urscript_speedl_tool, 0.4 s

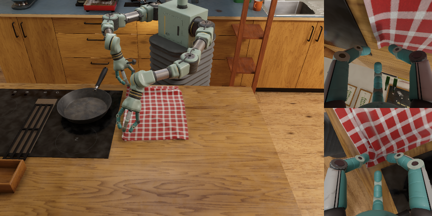R -190 916 1407, 30 94 -15, -76 15 -63, 41, tips 0 -29 147, 25 14 146, -24 14 146. L -170 926 1029, -31 79 -53, 79 52 31, 40, tips 0 33 149, 23 -13 146, -23 -13 147. Camera 980, 0 62 79, 100 -1 0

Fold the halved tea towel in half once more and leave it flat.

speedl(in_tool([0.024, -0.003, -0.021, -0.13, -0.03, 0.55]), a=5) # right
rq_move(183) # right
set_thumb([0.000, 0.000, 0.000]) # right
set_index([0.000, 0.000, 0.000]) # right
set_middle([0.000, 0.000, 0.000]) # right
speedl(in_tool([-0.002, 0.068, -0.122, -0.14, 0.10, 0.04]), a=5) # left
rq_move(190) # left
set_thumb([0.000, -0.008, -0.003]) # left
set_index([0.000, 0.000, 0.000]) # left
set_middle([0.000, 0.000, 0.000]) # left
